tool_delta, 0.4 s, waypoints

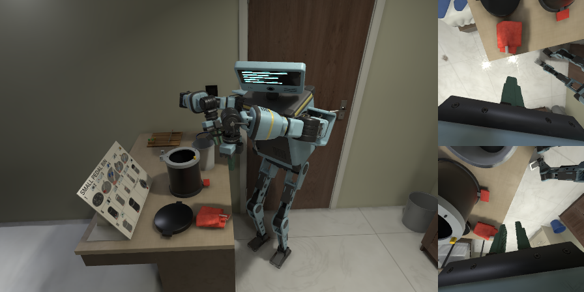R -33 649 1181, 21 93 -31, 83 0 55, 20. L 24 585 851, 0 100 0, 43 0 90, 0. Base. Camera 1773, -2 50 87, 100 5 0

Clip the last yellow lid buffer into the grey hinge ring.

R636446471501508534500 L500500500500500500501 B500500500
